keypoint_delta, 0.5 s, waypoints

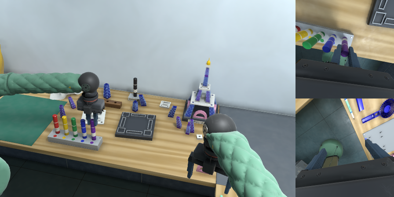R 209 718 623, 0 100 0, 88 0 -48, 110. L -225 838 1055, 0 100 -1, 97 0 -22, 20. Base. Camera 1767, 2 55 83, 100 -3 0

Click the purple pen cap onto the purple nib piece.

R500500500 L500508499511499499489499504 B500500500
